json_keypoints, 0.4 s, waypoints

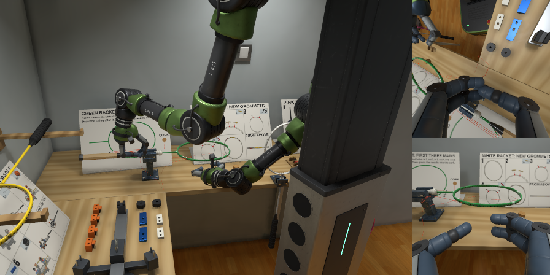R 414 98 911, 92 -30 -24, -28 -95 10, 29, tips 0 -23 130, 12 22 131, -12 22 131. L 492 353 984, -4 -39 -92, 9 91 -39, 0, tips 0 4 128, 12 -4 131, -12 -4 131. Base. Camera -555 660 1561, 79 -45 -42, -49 -87 3
{"right": {"points": [303.3, 133.5, 939.8, 421.1, 121.0, 908.8, 407.3, 74.4, 913.5], "thumb": [0.0, -23.5, 129.6], "index": [11.5, 22.4, 130.6], "middle": [-11.5, 22.5, 130.8]}, "left": {"points": [497.0, 400.4, 1093.9, 493.0, 362.4, 979.7, 491.1, 344.2, 987.6], "thumb": [0.0, 3.7, 128.5], "index": [11.5, -3.8, 130.8], "middle": [-11.5, -3.7, 130.9]}, "base": [0.0, 0.0, 0.000]}

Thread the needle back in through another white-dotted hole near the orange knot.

{"right": {"points": [303.5, 132.8, 939.9, 421.3, 120.6, 909.0, 407.4, 73.9, 913.2], "thumb": [0.0, -23.6, 129.0], "index": [11.5, 22.0, 130.3], "middle": [-11.5, 22.3, 130.1]}, "left": {"points": [529.1, 340.5, 1063.3, 510.5, 312.0, 947.8, 500.3, 296.4, 955.0], "thumb": [0.0, 0.8, 126.7], "index": [11.5, -1.5, 129.5], "middle": [-11.5, -1.3, 129.4]}, "base": [0.5, 0.0, -0.001]}
